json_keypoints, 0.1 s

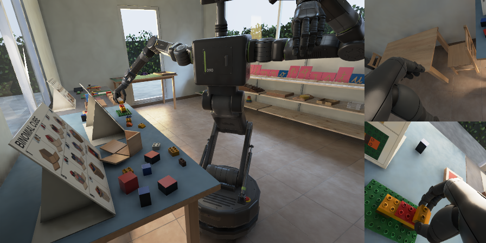R 44 -784 819, 1 1 -100, 79 -61 0, 25, tips 15 26 124, 24 66 125, 6 67 125, -10 43 56, -22 42 51. L 375 340 1128, 0 0 -100, -100 0 0, 96, tips 15 12 123, 21 -106 124, 4 -106 125, -13 -107 122, -28 -104 102. Base. Camera 1079 309 1146, -82 -45 -34, -46 89 -6
{"right": {"points": [42.5, -785.7, 938.7, 25.7, -770.3, 818.8, 61.4, -798.1, 818.7], "thumb": [15.0, 26.4, 124.1], "index": [23.8, 66.5, 125.2], "middle": [6.2, 66.9, 124.7], "ring": [-10.4, 43.3, 55.6], "little": [-22.0, 41.9, 50.5]}, "left": {"points": [374.9, 339.5, 1248.3, 317.4, 339.8, 1128.0, 433.4, 339.9, 1128.5], "thumb": [15.0, 12.0, 123.1], "index": [21.1, -105.7, 124.2], "middle": [4.0, -106.2, 125.3], "ring": [-12.5, -106.9, 121.5], "little": [-28.1, -104.4, 102.2]}, "base": [0.0, 0.0, 0.000]}

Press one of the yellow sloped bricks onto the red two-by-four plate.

{"right": {"points": [43.2, -785.8, 937.0, 32.3, -775.1, 817.0, 56.2, -793.7, 817.0], "thumb": [19.1, 61.9, 109.0], "index": [21.1, 46.6, 118.2], "middle": [5.4, 49.2, 117.0], "ring": [-10.6, 43.7, 55.4], "little": [-21.5, 41.9, 50.5]}, "left": {"points": [374.8, 339.5, 1248.4, 317.3, 339.7, 1128.1, 433.3, 339.8, 1128.6]}, "base": [0.1, 0.0, 0.000]}
